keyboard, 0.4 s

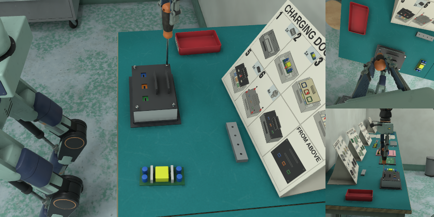R 18 450 762, -1 100 -1, 60 0 -80, 31. Base. Camera 687, 0 74 68, 100 0 0

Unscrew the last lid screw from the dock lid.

> a3 w3 q51 j1 x30
